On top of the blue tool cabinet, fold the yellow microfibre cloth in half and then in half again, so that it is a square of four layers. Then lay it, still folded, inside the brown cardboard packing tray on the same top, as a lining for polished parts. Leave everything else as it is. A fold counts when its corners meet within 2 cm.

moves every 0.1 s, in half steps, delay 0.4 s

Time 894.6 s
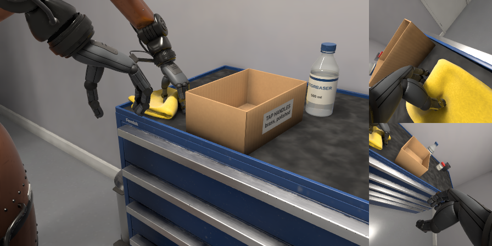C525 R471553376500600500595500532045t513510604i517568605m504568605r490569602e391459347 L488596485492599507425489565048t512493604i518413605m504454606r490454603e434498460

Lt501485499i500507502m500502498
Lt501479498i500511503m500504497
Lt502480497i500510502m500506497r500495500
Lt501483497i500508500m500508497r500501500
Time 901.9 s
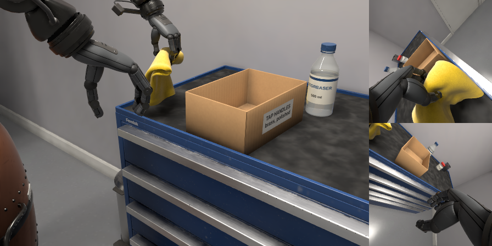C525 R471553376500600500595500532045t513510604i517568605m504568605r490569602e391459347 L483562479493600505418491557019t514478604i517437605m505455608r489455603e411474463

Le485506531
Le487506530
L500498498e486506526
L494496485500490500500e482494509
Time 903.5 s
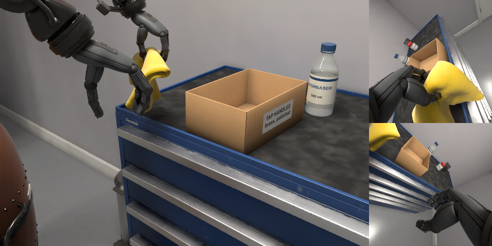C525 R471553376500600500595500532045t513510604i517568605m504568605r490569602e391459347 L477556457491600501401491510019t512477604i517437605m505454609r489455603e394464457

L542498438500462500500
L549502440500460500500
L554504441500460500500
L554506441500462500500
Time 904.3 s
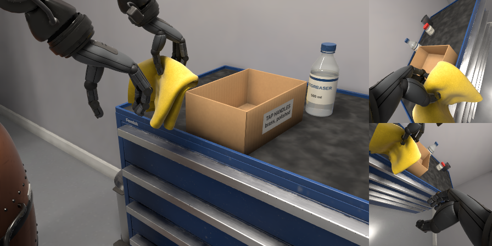C525 R471553376500600500595500532045t513510604i517568605m504568605r490569602e391459347 L491556431492600496411491454019t510477604i517437605m505454609r489455603e406471414

L566520543506492492500
L557526556508498492500i500501500
L550536554508500490500
L544542545506500490500t504483495
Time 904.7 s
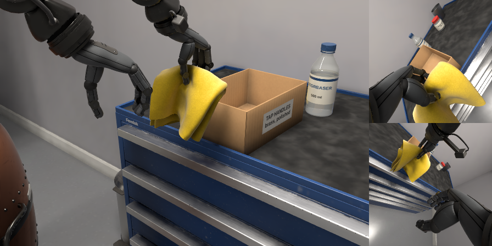C525 R471553375500600500595500532045t513510604i517568605m504568605r490569602e391459347 L506559425496600496424494435019t510477604i517437605m504454609r489455603e417484404

L541548539506500492500
L538550538507500494500
L536552536505500495500
L535548535503500495500r501502499
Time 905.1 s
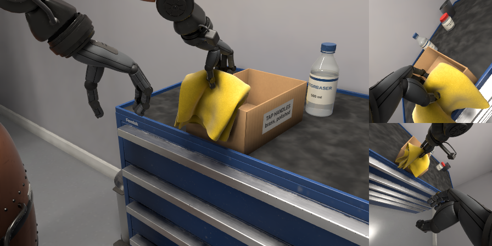C525 R471553376500600500595500532045t513510604i517568605m504568605r490569602e391459347 L519566437502600502426503433018t510476604i517438605m502454609r489455603e427493407

L533542533503500495500
L533534535503500495500
L536528536505500495500
L536522536505500495500
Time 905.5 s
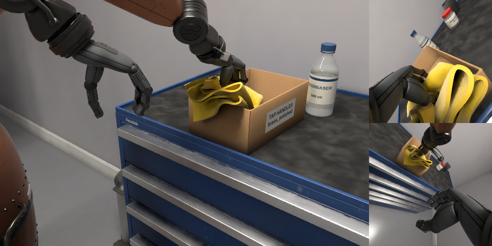C525 R471553376500600500595500532045t513510604i517568605m504568605r490569602e391459347 L526576444505600505426508434017t511475604i517438605m502454609r489454603e435503411

L538516538503500495500
L538514538503500495500
L536516538503500495500
L533514533503500495500
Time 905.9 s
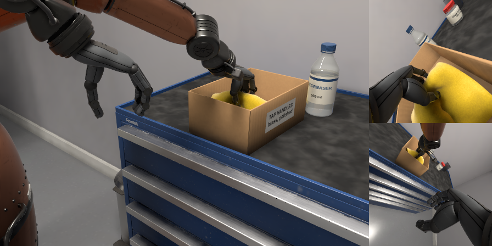C525 R471553376500600500595500532045t513510604i517568605m504568605r490569602e391459347 L534583452508599508426512434017t512475604i517438605m502454609r490455603e441513416

L528510528503500495500t502484495
L516506517
L506500507
hold
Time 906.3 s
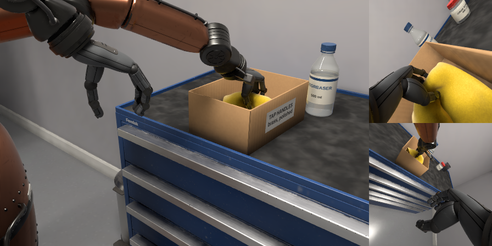C525 R471553376500600500595500532045t513510604i517568605m504568605r490569602e391459347 L542587461511599510426515434017t512475604i517438605m502454609r490455603e446522425

hold
L502502501
L503504503t502491498i500497500m501506496r499495501
L506504507t501509502i500489501m500483500r499481502
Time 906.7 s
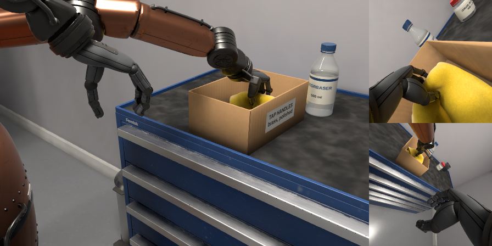C525 R471553376500600500595500532045t513510604i517568605m504568605r490569602e391459347 L545588464513599511426517435016t512475604i517438605m502454609r490455603e447525427

L506502509t501524501i500483500m501473497r500470501
L506498507t500528500i500485500m502473497r501470498
L503492505t500522498m502482496
L502478501t500510499m501488498
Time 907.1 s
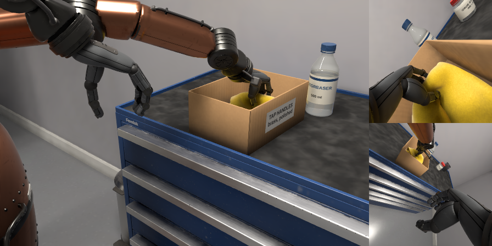C525 R471553376500600500595500532045t513510604i517568605m504568605r490569602e391459347 L546589464513599511426517435021t513475604i517435606m502450609r489449604e447527429

L500464500m500494499
L495448497r500499500
L489440497499500502500
L478430493495502505500
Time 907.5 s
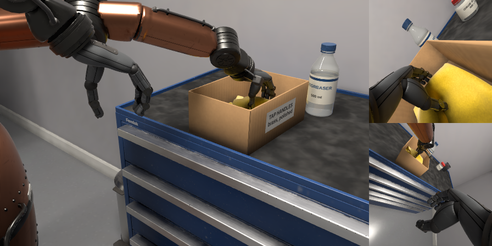C525 R471553376500600500595500532045t513510604i517568605m504568605r490569602e391459347 L547587466513599511426517435068t513502604i517420606m504423606r490420602e447527431

L465428492494504508500
L454430489491506513500
L447436486489506515500
L452444487489506513500
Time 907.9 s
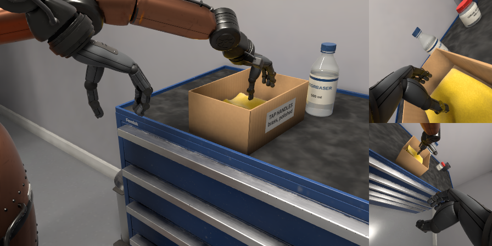C525 R471553376500600500595500532045t513510604i517568605m504568605r490569602e391459347 L544575465511599510426515435071t513503605i517420606m503419605r490419602e445517429

L460456489492506510500
L476474494496504507500
hold
hold
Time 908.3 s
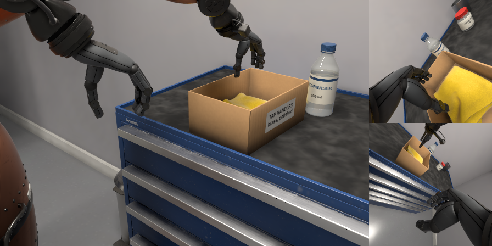C525 R471553376500600500595500532045t513510604i517568605m504568605r490569602e391459347 L534561462503600502422504437071t513502605i517420606m503419605r490419602e438500429

hold
L497524505500494502500t500494500i500505500m500506500r500506500
L492548510501490504500t500488500i500511500m500512500r500512500
L491562513501488506500i500511500r500512500
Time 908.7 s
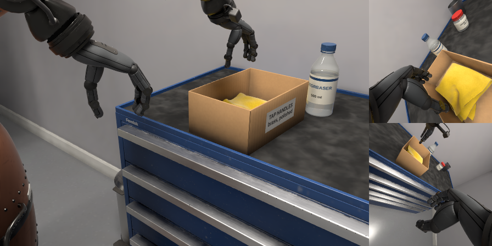C525 R471553376500600500595500532045t513510604i517568605m504568605r490569602e391459347 L531558461500600500421500439071t513502605i517420606m503419605r490419602e436496430

L491566513503488505500t500489500i500511500m500512500r500512500
L490566511503488505500t500489500i500511500m500512500r500512500
L490564509503488505500t500489500i500512500m500512500r500512500
L491562506501492504500t500490500i500513500m500513500r500512500
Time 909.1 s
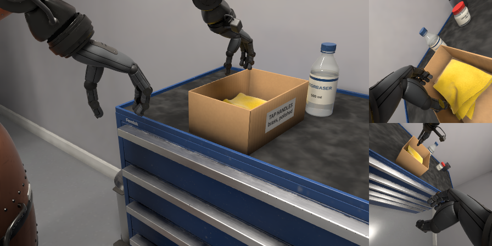C525 R471553376500600500595500532045t513510604i517568605m504568605r490569602e391459347 L529566462497600501425498434052t513493605i517429606m503429606r490429602e438500429

L495560503500496502500t500490500i500512500m500511500r500510500
L496552499t500490500i500507500m500506500r500505500
L498542499t500498499i500504499m500502499r500504500
L498530499t501489496i500509497m500505498r500508500
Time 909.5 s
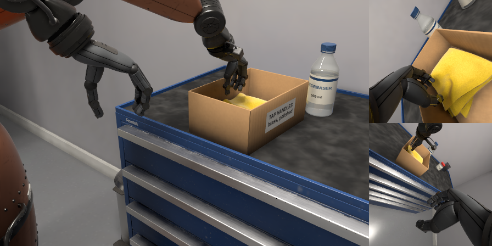C525 R471553376500600500595500532045t513510604i517568605m504568605r490569602e391459347 L527581464493600502430497428027t513481605i517442606m504443606r490443602e442508427

L497522497t502480492i500514495m500509497r500509500
L498512492t502476490i499516494m500510497
L497502486
L496498484t501489495i499508497r500502500
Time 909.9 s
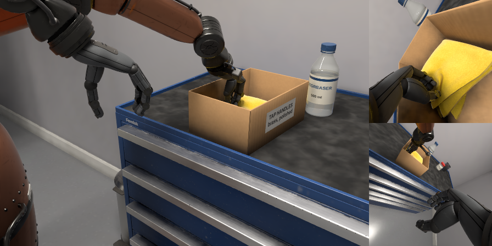C525 R471553376500600500595500532045t513510604i517568605m504568605r490569602e391459347 L527590464493600502431497428011t513473604i517451605m504450605r490450602e443513426

L494498485t501494498i501507498m501504499r500502500
L496500484t501498500i501505499m501503500r500502500
L496498484t500500501i501504499r500502500
Lt500501501i500503499r500502500
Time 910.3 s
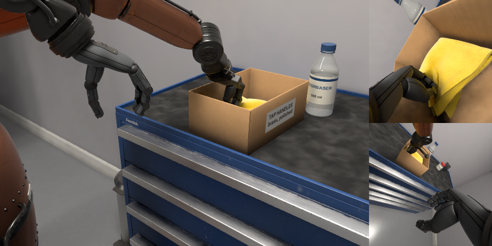C525 R471553376500600500595500532045t513510604i517568605m504568605r490569602e391459347 L526592462493600502431497428000t513463601i516456604m503455604r490457602e443513424

Lt499502501r500502500
L500500500t500502501i500501500m500501500
Lt500503501
L500498500
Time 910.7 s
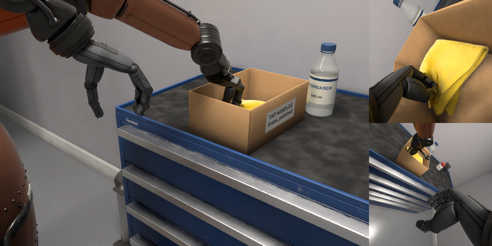C525 R471553376500600500595500532045t513510604i517568605m504568605r490569602e391459347 L526592459493600502431497428000t513465602i518457605m504455605r490460602e443512422

L500482502t500502501r500501500
L503462503
L511448503500500498500t500501501
L517444502499500494500
L523448502496500491500t500502500i500493500m500494500r500491500
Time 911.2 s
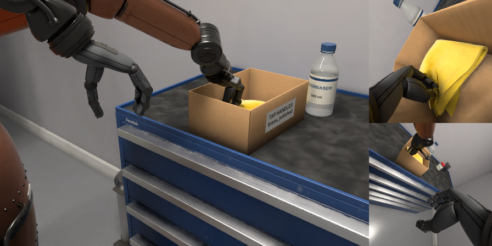C525 R471553376500600500595500532045t513510604i517568605m504568605r490569602e391459347 L526590459493600502431497428000t513468604i518457605m504456605r490461602e442512422

L525458502495500489500i500493501
L517476502
Lr500494500
Li500499500
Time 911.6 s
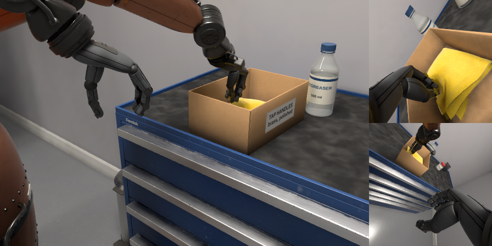C525 R471553376500600500595500532045t513510604i517568605m504568605r490569602e391459347 L529579460497600501431498428001t513470604i518457605m504456605r490461602e441508425

hold
L500500498500504500500t500506500i500494500m500494500r500493500
L499498494500518500500t500518500i500482500m500484500r500483500
L496496491500534500500t500529500i500474500m500471500r500476501
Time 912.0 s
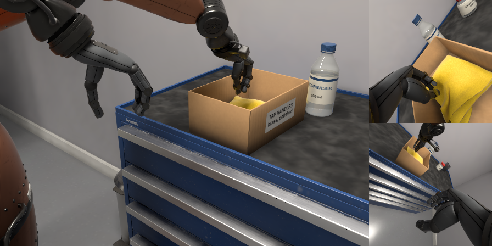C525 R471553376500600500595500532045t513510604i517568605m504568605r490569602e391459347 L532576460500600500431500428008t513471604i518451605m504450605r490451602e441507426

L492496485500548500500t500533499i500466499m500466500r500471501
L489498482500558502500r500478500
L490498484500562502500t500514498r500486499
L492496483499564502500t500506499r500491498
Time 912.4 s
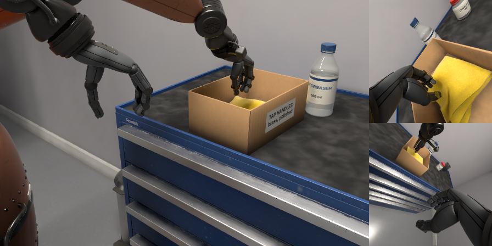C525 R471553376500600500595500532045t513510604i517568605m504568605r490569602e391459347 L531576459500600500422500437037t513485605i518436606m504436606r489436603e440504428

L491494482499564502500r500495499
L489494482500564500500
L489494482500564500500
L489496482499564502500
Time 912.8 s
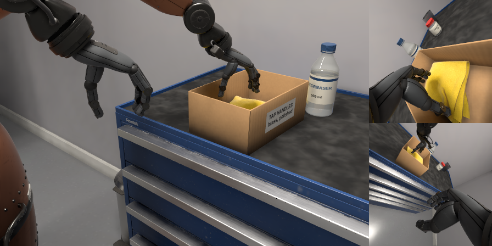C525 R471553376500600500595500532045t513510604i517568605m504568605r490569602e391459347 L529576455498600501403498477081t513510603i518412605m504411605r489413603e437496442

L492496483499562502500
L489498482499562502500
L488504478500564502500
L488516476500562500500
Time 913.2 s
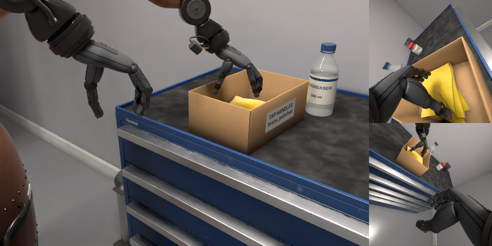C525 R471553376500600500595500532045t513510604i517568605m504568605r490569602e391459347 L527575451498600502403498524081t513511603i518412605m504411605r489410602e434498459

L487536472498554500500
L487550470499546502500
L489550474500536502500
L491540480500526500500
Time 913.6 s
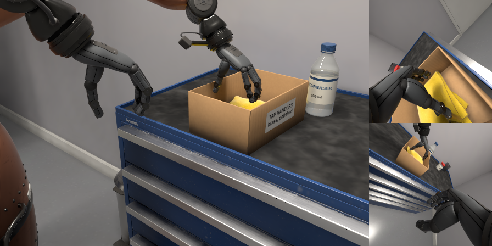C525 R471553376500600500595500532045t513510604i517568605m504568605r490569602e391459347 L525576446498600503424497565081t513511603i518412605m504411605r489410602e436507467

L495522489500514500500
L497508497
hold
hold
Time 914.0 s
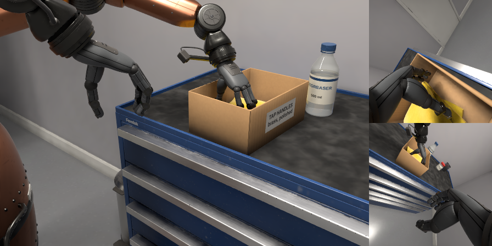C525 R471553376500600500595500532045t513510604i517568605m504568605r490569602e391459347 L523586441498600503445497584081t513511603i518412605m504411605r489410602e440517467

L502516501
L502534501498500499500
L502540501
L500532502
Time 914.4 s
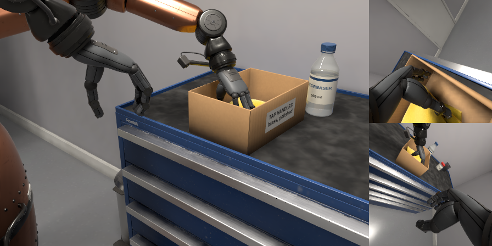C525 R471553376500600500595500532045t513510604i517568605m504568605r490569602e391459347 L523587440498600503447496585081t513511603i518412605m504411605r489410602e440518467

L500522502
L500516502
L497508505
L494504510
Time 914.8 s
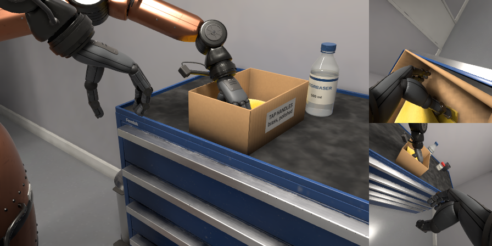C525 R471553376500600500595500532045t513510604i517568605m504568605r490569602e391459347 L523594441499600502447498585081t513511603i518412605m504411605r489410602e441523467

L493500512
L493500512
L493500512m499500500
L491500513
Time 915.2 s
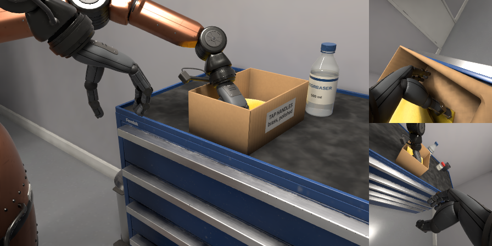C525 R471553376500600500595500532045t513510604i517568605m504568605r490569602e391459347 L523597442499600502447498585081t513511603i518412605m504410605r489410602e441524468

L491500513
L492498510
L496498507
hold
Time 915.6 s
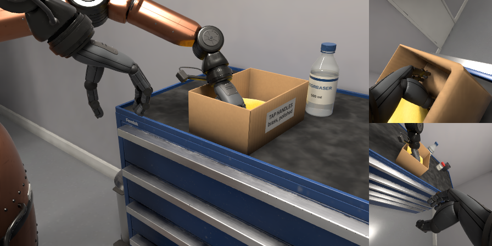C525 R471553376500600500595500532045t513510604i517568605m504568605r490569602e391459347 L521597444499600502447498585081t513511603i518412605m503410605r489410602e440523470

hold
hold
L498480499
L497460495
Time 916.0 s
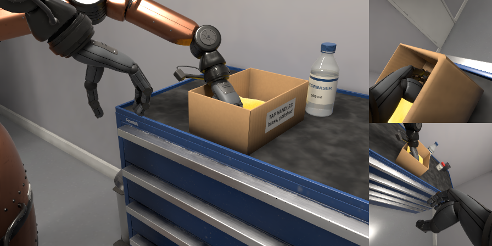C525 R471553376500600500595500532045t513510604i517568605m504568605r490569602e391459347 L520596446499600502447498585081t513511603i518412605m503410605r489410602e439522472

L504446491500498500500
L516444488500494500500
L526452487500490502500
L530464487502490501500
L520480491
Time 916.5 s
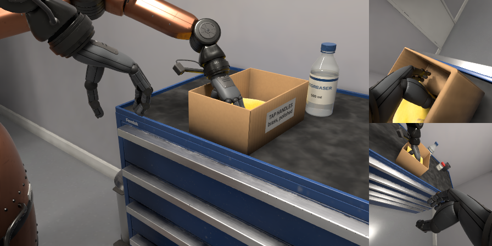C525 R471553376500600500595500532045t513510604i517568605m504568605r490569602e391459347 L520589445499600502446498584081t513511603i518412605m503410605r489410602e438518471

L507492496500498500500
hold
hold
L491520496498504499500
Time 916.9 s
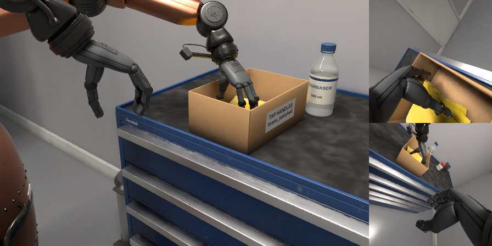C525 R471553376500600500595500532045t513510604i517568605m504568605r490569602e391459347 L526582443498600503442496581081t513511603i518412605m503410605r489410602e440517466

L484540494495510497500
L483548496495510495500
L487546497497506497500
L493540498498504499500
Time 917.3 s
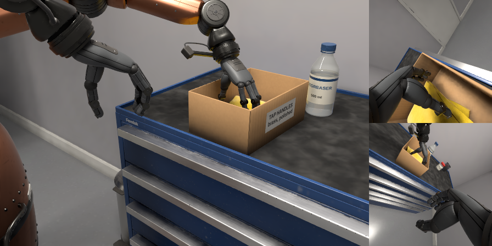C525 R471553376500600500595500532045t513510604i517568605m504568605r490569602e391459347 L524584442498600502443498582081t513511603i518412605m503410605r489410602e440517466

L500532498
L500524500
L498518500
L495510505
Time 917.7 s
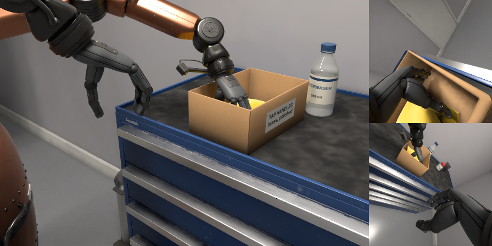C525 R471553376500600500595500532045t513510604i517568605m504568605r490569602e391459347 L522593441500600499447501585081t513511603i518412605m503410605r489410602e440522470

L492502510
L491502513
L490502511
L490502511
